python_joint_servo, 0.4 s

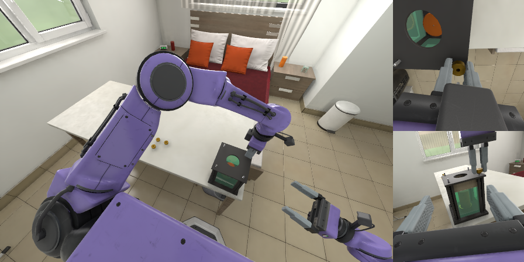R joints 124 112 23 121 151 65 -136, 356 -227 189, 28 96 4, 96 -28 0, 94. L joints 129 -10 46 81 -15 -70 157, 475 -66 192, 0 1 -100, 98 -18 -1, 24. Torso joints 759. Base. Camera 120 30 689, 58 25 -77, 39 -92 0
right.servo_j([2.165, 1.948, 0.410, 2.113, 2.636, 1.138, -2.371])
right.gripper.move(0.094)
left.servo_j([2.246, -0.174, 0.797, 1.416, -0.269, -1.216, 2.739])
left.gripper.move(0.024)
torso.move(0.759)
base.move(0.000, 0.000, 0.000)

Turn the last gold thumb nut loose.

right.servo_j([2.166, 1.947, 0.408, 2.112, 2.637, 1.139, -2.372])
left.servo_j([2.249, -0.176, 0.800, 1.407, -0.262, -1.227, 2.740])
left.gripper.move(0.021)
